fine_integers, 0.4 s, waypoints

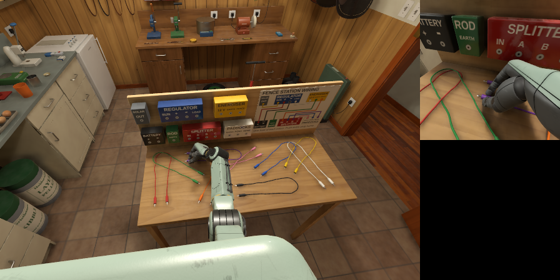R 6 708 19, -54 3 -84, 4 100 1, 0, tips 21 43 149, 22 69 151, 8 52 90, -13 48 80. Base. Head 83 48. Camera 39 78 874, 8 66 -74, 99 -12 0
561,70829,1914,-552,-25673,-240,0,2054,4283,14927,2155,6861,15075,800,5250,8998,-1346,4828,7957,0,0,0,14516,8385

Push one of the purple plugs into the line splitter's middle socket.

539,70820,1808,-546,-25677,-242,50,2127,5844,14369,2437,5451,14519,802,5202,8329,-1346,4833,7367,-1,0,-4,14513,8385
